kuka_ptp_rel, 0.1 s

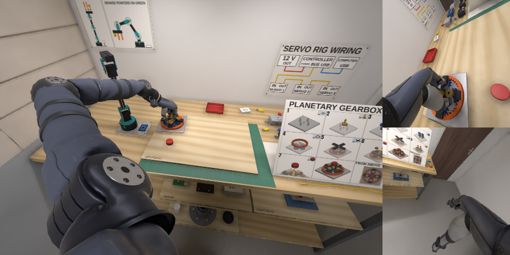R joints 38 123 -29 123 108 -51 18, 388 -434 268, 0 0 -100, 100 0 0, 96, tips 15 -12 123, 21 106 124, 4 106 125, -13 107 122, -28 104 102. L joints 44 100 -66 79 131 -42 -51, 414 637 60, 0 0 -100, -97 23 0, 8, tips 15 -30 124, 15 -61 125, 7 -45 63, -11 -42 56, -22 -42 51. Torso joints 584. Base. Head 52 40. Camera 102 67 546, 47 60 -64, 79 -62 0

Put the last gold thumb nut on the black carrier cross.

L: PTP_REL {A1 1.14, A2 -2.58, A3 1.02, A4 -4.52, A5 0.45, A6 -6.94, A7 -7.56}
L: GRIP(0.0)
